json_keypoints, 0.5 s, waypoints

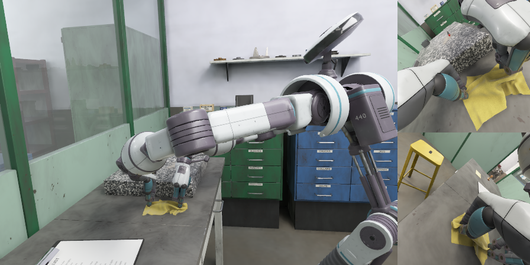R 462 521 869, 10 14 -98, -70 72 3, 0, tips 21 47 154, 26 66 156, 9 56 79. L 568 615 866, -1 1 -100, -68 73 1, 0, tips 22 -53 154, 25 -73 156, 9 -56 79. Camera -533 1104 1401, 80 -56 -19, -58 -81 -4
{"right": {"points": [450.1, 504.3, 987.3, 469.3, 514.1, 868.8, 455.3, 528.4, 869.4], "thumb": [21.3, 47.3, 153.7], "index": [25.8, 66.1, 155.5], "middle": [8.7, 55.5, 78.7]}, "left": {"points": [568.3, 614.3, 985.8, 560.8, 622.3, 865.9, 574.4, 607.8, 865.7], "thumb": [21.6, -53.0, 154.3], "index": [24.5, -72.6, 156.3], "middle": [9.0, -55.8, 78.6]}}

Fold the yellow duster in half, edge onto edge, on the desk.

{"right": {"points": [431.5, 511.3, 987.3, 450.5, 521.1, 868.8, 436.6, 535.5, 869.5], "thumb": [22.2, 61.3, 149.5], "index": [26.9, 51.0, 150.0], "middle": [8.7, 55.3, 78.9]}, "left": {"points": [548.3, 624.8, 985.8, 540.1, 631.6, 865.9, 554.0, 616.8, 865.8], "thumb": [22.2, -67.9, 149.5], "index": [26.0, -56.4, 151.2], "middle": [9.0, -55.8, 78.5]}}
